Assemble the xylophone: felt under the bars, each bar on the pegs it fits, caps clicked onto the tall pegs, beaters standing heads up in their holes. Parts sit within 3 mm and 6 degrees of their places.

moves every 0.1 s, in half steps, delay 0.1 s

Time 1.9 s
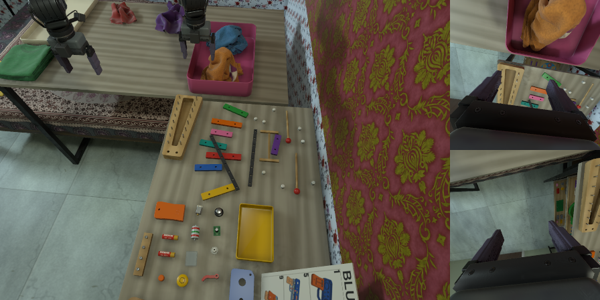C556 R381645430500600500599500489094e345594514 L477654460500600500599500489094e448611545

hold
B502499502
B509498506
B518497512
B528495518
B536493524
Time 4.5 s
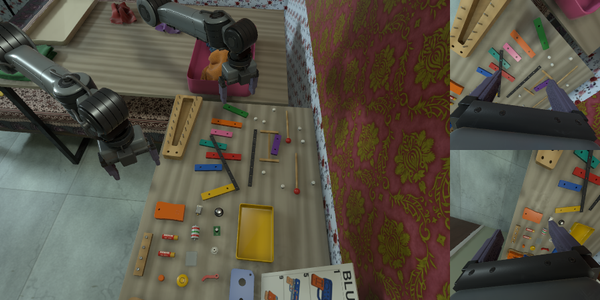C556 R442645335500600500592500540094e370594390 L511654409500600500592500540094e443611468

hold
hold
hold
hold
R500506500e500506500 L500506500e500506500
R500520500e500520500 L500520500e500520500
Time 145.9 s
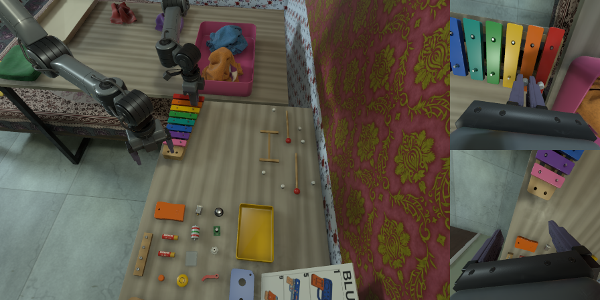C556 R445670360500600500592500540094e373619415 L470691437500600499515501599012e451633516

hold
hold
hold
hold
L500498500500500500515
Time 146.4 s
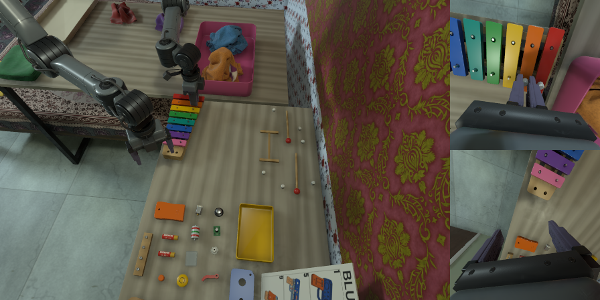C556 R445670360500600500592500540094e373619415 L470691437500600499515501599012e451633516

L500500500500500500510
hold
hold
hold
hold
hold
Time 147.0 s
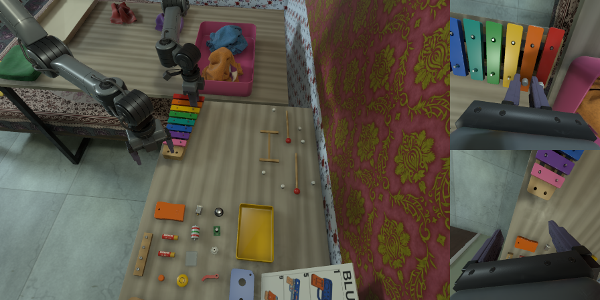C556 R445670360500600500592500540094e373619415 L470691437500600499515501599022e451633516

hold
L500486500
L502474501
L521470500
L539474498
L560488498
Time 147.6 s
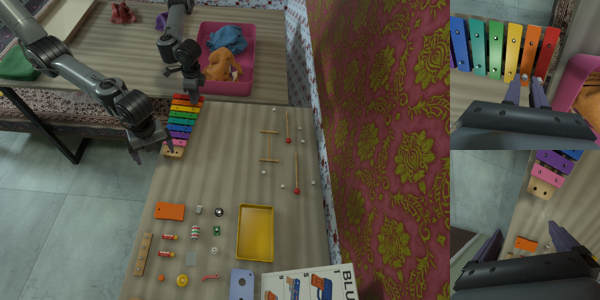C556 R445670360500600500592500540094e373619415 L473686437500600499516501599022e459632517

L576500498
L585504499
L589504498
L589506498
L586506497
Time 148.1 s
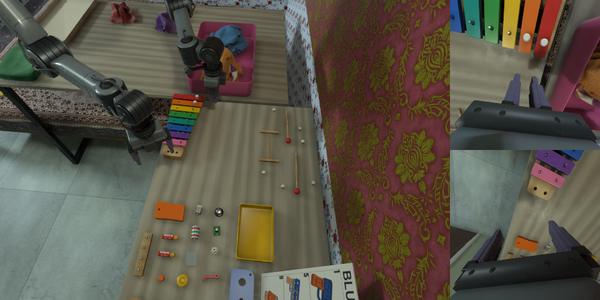C556 R445670360500600500592500540094e373619415 L495686437500600499515501599022e456634508

L586504497
L587502499
L587502499
L587504499
L589504498
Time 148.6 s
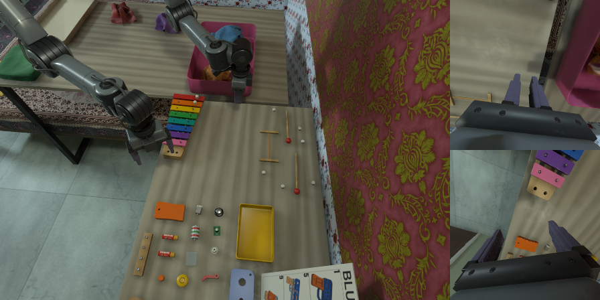C556 R445670360500600500592500540094e373619415 L519687437500600499516501599022e460635493

L589504498
L589504498
L585508499
L579520499501500498500
L566536498
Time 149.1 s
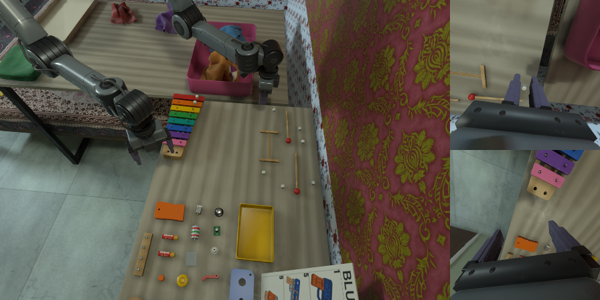C556 R445670360500600500592500540094e373619415 L543689436500600499516501599022e470630477

L543548498
L525552499
L511544501e507488471
L504528499
L499514498
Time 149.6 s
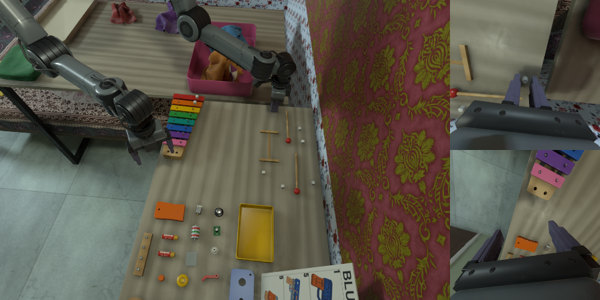C556 R445670360500600500592500540094e373619415 L552701436500600500515500599022e474626468

hold
L501500502
hold
hold
hold
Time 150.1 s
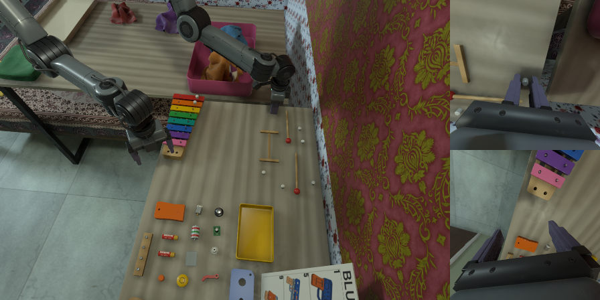C556 R445670360500600500592500540094e373619415 L552702436501600500516500599022e474626468

L498500501500500500478
hold
hold
hold
hold
hold
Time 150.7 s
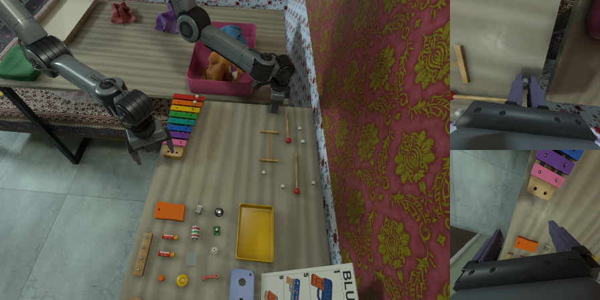C556 R445670360500600500592500540094e373619415 L552702436501600500516500599012e474626468

hold
hold
L500488500
L500472500
L494460500
L479456500
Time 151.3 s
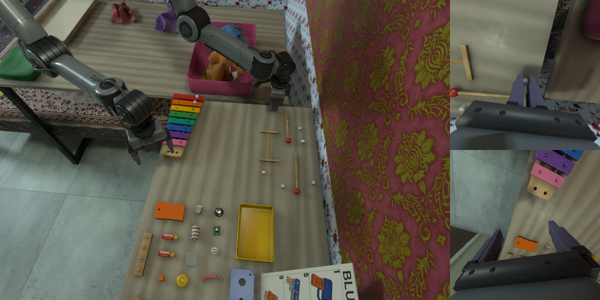C556 R445670360500600500592500540094e373619415 L551697436501600500516500599012e473627470

L451466497
L428480495
L417488494
L415490492
L415490492
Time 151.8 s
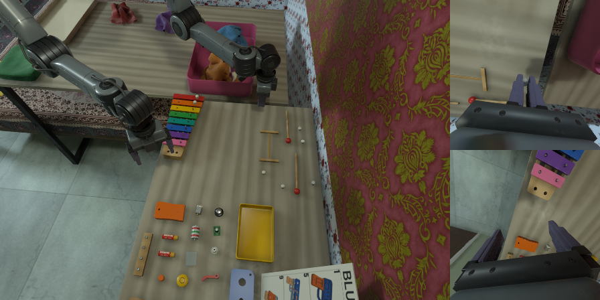C556 R445670360500600500592500540094e373619415 L533690434501600500516500599012e464633483

L415490494
L418492496
L418492496
L417490494
L417490492
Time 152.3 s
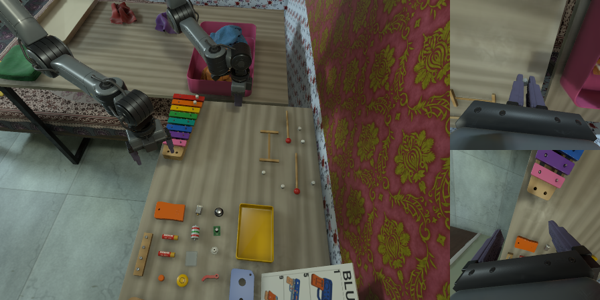C556 R445670360500600500592500540094e373619415 L509687433501600500516500599012e459635498

L415490492
L417488494
L417488494e517494531
L417492494e519494524
L417496494
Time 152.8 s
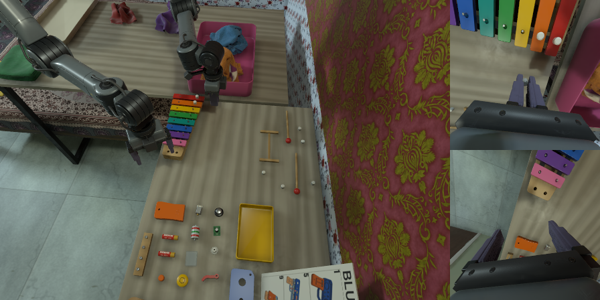C556 R445670360500600500592500540094e373619415 L486685430501600500515500599012e462633508

L419500493
L430508495
L445512497
L464516498
L481518499
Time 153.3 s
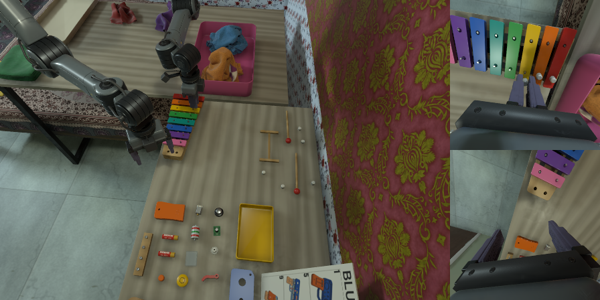C556 R445670360500600500592500540094e373619415 L469687429501600500516500599012e461633510

L494512500
hold
hold
hold
L500500500
L500502500
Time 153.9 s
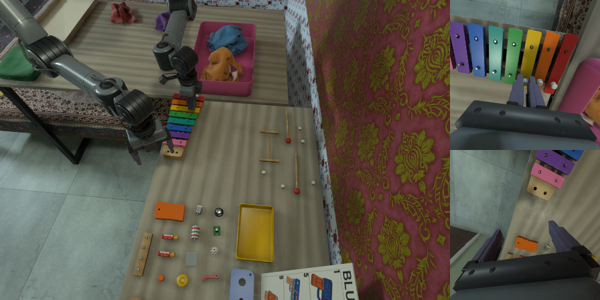C556 R445670360500600500592500540094e373619415 L468688429501600500515500599012e459633509

L500506500
L498506501
L498504501
hold
hold
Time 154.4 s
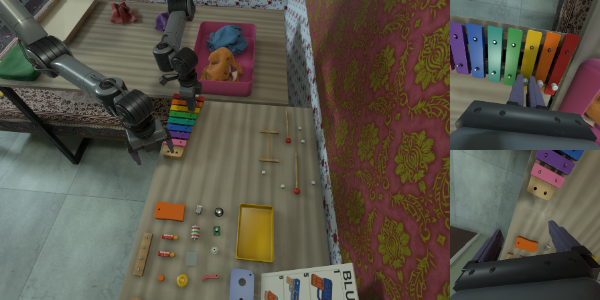C556 R445670360500600500592500540094e373619415 L468690429501600500515500599012e458634509

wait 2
L499500498
L499502498
hold
L500504500
hold
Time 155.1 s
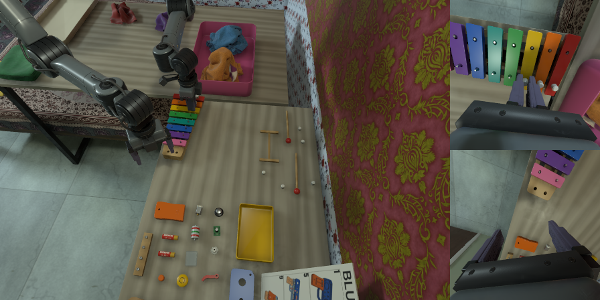C556 R445670360500600500592500540094e373619415 L468690429500600500515500599012e457634509

L500502500
L500502500
L500504500
L500504500
L500504500
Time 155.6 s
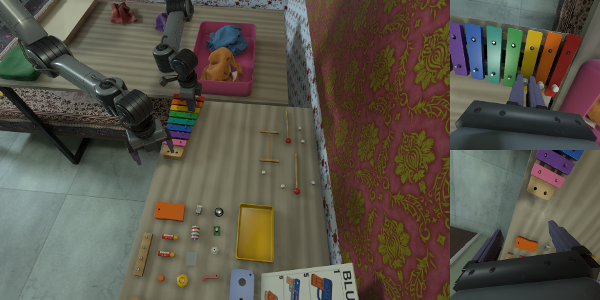C556 R445670360500600500592500540094e373619415 L468691429501600500516500599012e456634509

L500506500
L500508500
hold
L500508500
L500510500
L500500500
hold
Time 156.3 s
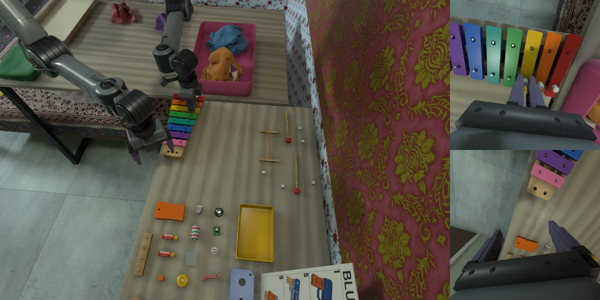C556 R445670360500600500592500540094e373619415 L468691429501600500516500599012e456634509

hold
hold
hold
hold
hold
hold
L500498500
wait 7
L502498499500500500515
L502500499500500500510
hold
hold
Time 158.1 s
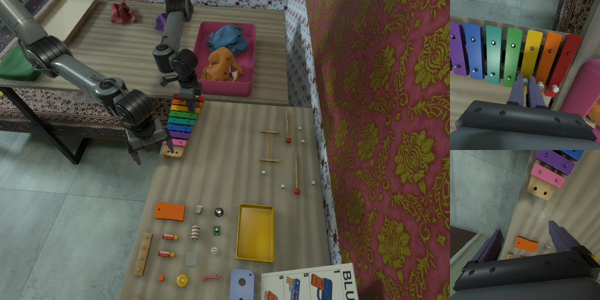C556 R445670360500600500592500540094e373619415 L468691429501600500515500599017e456634509

hold
hold
hold
hold
L500490500
L500476500
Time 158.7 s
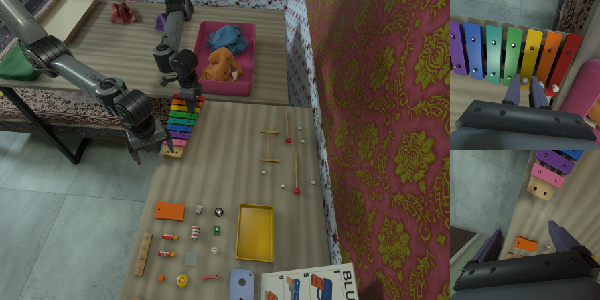C556 R445670360500600500592500540094e373619415 L468691429501600500515500599022e457634509

L506462498
L513456496
L533462491
L552470486
L561472481
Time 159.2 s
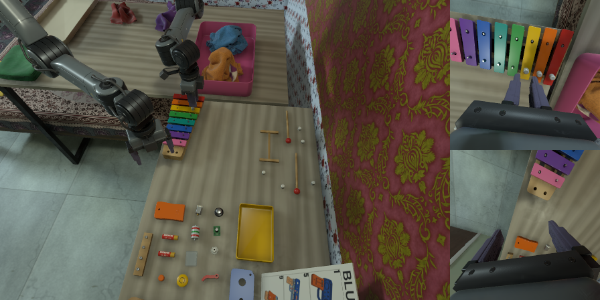C556 R445670360500600500592500540094e373619415 L473681428501600500515500599022e468632508

L563474480
L557480482
L548484485
L534488488
L521492494
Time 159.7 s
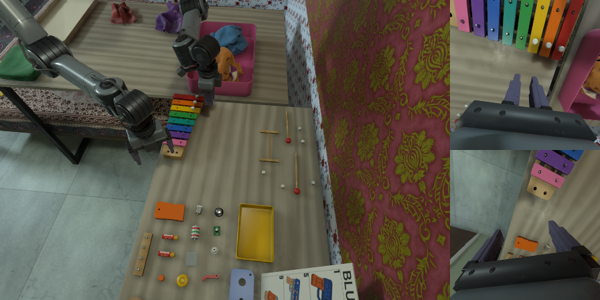C556 R445670360500600500592500540094e373619415 L488675423500600500515500599022e472631502

L510498497
L504500499
hold
hold
B504498500
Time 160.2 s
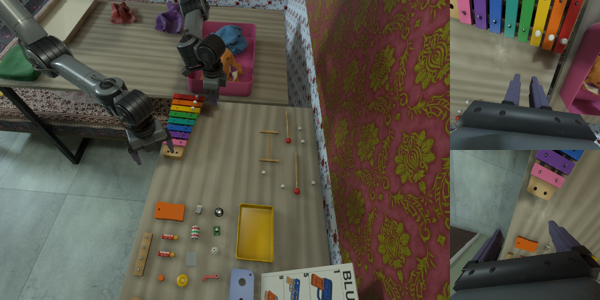C556 R445670360500600500592500540094e373619415 L490674423501600500516500599022e472631502

B514492500
B527484500
B538478500
B542476500
B540478500
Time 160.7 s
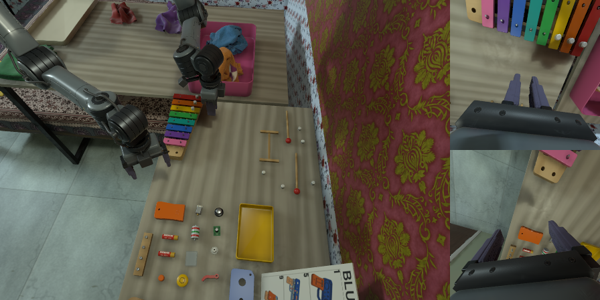C556 R443670342500600500592500540094e371619397 L488674404501600499515500599022e470631484

B532482500
B519489500
hold
hold
hold
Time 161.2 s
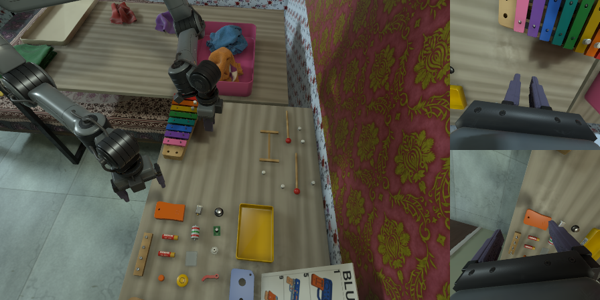C556 R442670332500600501592500540094e370619387 L487674394501600500515500599022e469631473

hold
hold
hold
hold
R500502500 L500504500
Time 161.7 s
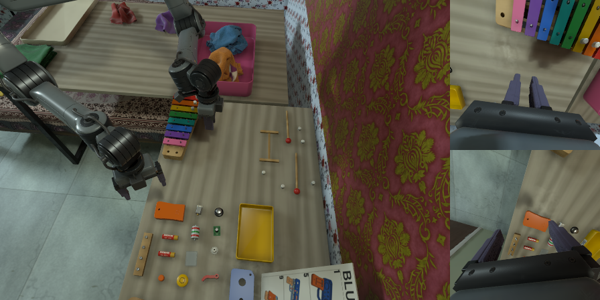C556 R442670332500600500592500540094e370619387 L487674394501600500515500599022e469631473

R500514500e500516500 L500514500e500516500
R500532500e500534500 L500530500e502532499
R498542501e500542500 L498540501e502542499
R500538500e500540500 L500540500e502540499
R500528500e500532500 L500530500e502530499
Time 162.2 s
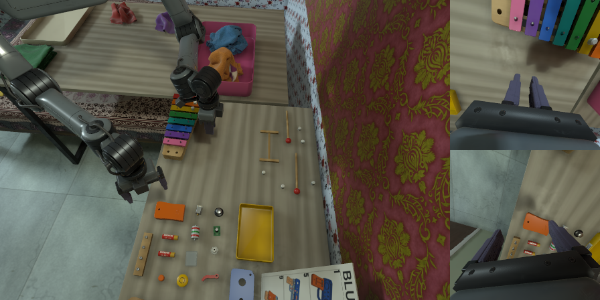C556 R442679332500600500592500540094e370627387 L487682394501600500515500599022e469639473

R500512500e500514500 Le502514499
hold
hold
R500502500 L500502500
hold
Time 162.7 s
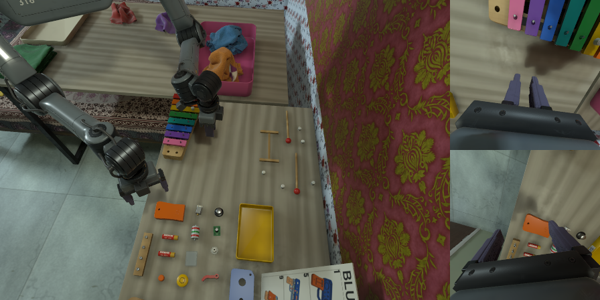C556 R442680332500600500592500540094e370629387 L487684394501600500516500599022e469641473

L502500499
L510502493
L522504483
L538504471
L550506463
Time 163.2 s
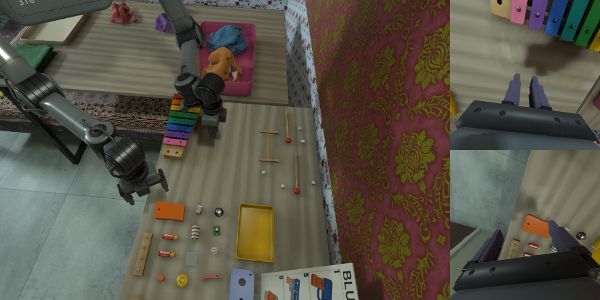C556 R442680332500600500592500540094e370629387 L492685391500600500515500599022e468642468

L560506456
L566506455
L568506452
L568508452
L569508450
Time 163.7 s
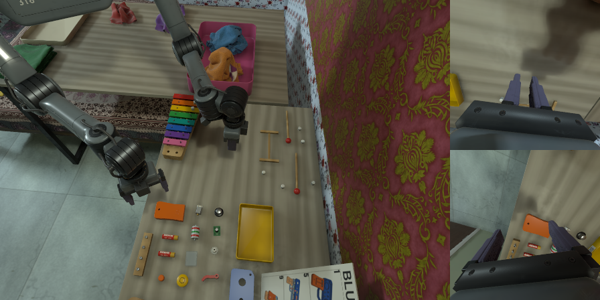C556 R442680332500600500592500540094e370629387 L510687378500600500515500599022e468640449

L569506450
L570506452
L568508454
L562524460
L551540467499502498500
